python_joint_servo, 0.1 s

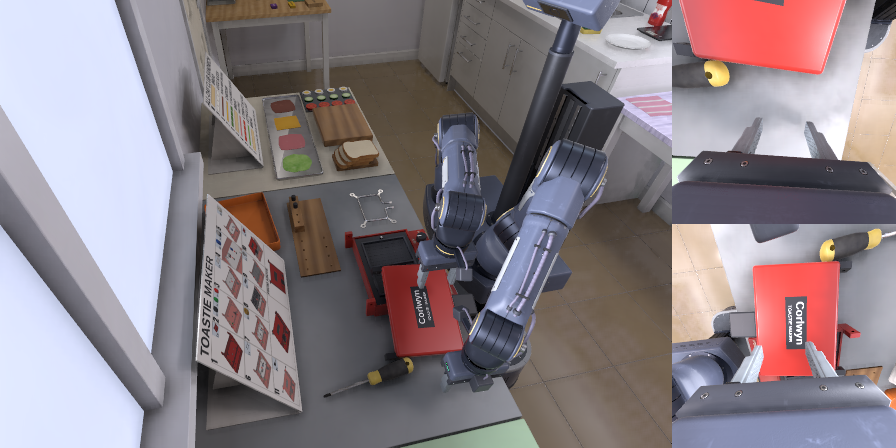R joints -64 72 4 32 -15 98 -22, 329 302 956, 2 -9 -100, 100 -2 2, 60. L joints 17 15 -33 97 0 58 -140, 333 495 852, 2 -11 -99, -100 3 -3, 60. Torso joints 405. Base. Camera 662 840 1691, -14 -71 -69, -98 20 -1
right.servo_j([-1.119, 1.251, 0.068, 0.565, -0.262, 1.719, -0.384])
right.gripper.move(0.060)
left.servo_j([0.291, 0.262, -0.573, 1.701, -0.006, 1.021, -2.439])
left.gripper.move(0.060)
torso.move(0.405)
base.move(0.000, 0.000, 0.000)

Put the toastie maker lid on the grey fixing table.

right.servo_j([-1.112, 1.184, 0.049, 0.679, -0.281, 1.725, -0.374])
left.servo_j([0.305, 0.273, -0.551, 1.687, 0.046, 1.056, -2.465])
